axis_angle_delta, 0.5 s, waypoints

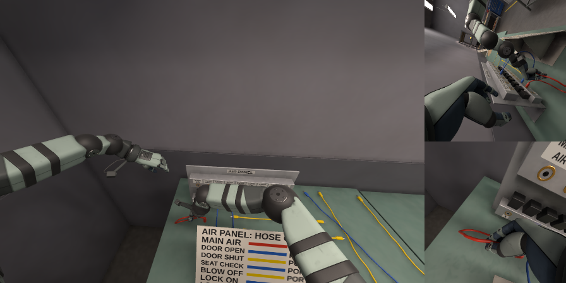R 461 147 927, -32 40 -86, 90 -16 -41, 0, tips 13 35 105, 20 42 106, 5 39 106, -8 35 50. L 523 265 1163, 31 -13 -94, 0 99 -14, 26, tips 13 -13 104, 13 -66 106, 5 -37 62, -8 -34 55. Base. Camera 143 12 1598, 81 9 -58, 11 -99 0

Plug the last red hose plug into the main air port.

right position: 0.0 0.0 0.0; thumb: 0.0 0.7 -0.2; index: -0.1 -0.2 -0.1; middle: 0.0 -0.4 -0.2; ring: 0.0 0.0 0.0
left position: 0.0 0.0 0.0; gripper: 2.6; thumb: 0.0 0.0 0.0; index: 0.0 0.0 0.0; middle: 0.0 0.1 -0.1; ring: 0.0 0.0 0.0
base: 0.0 0.0 0.0
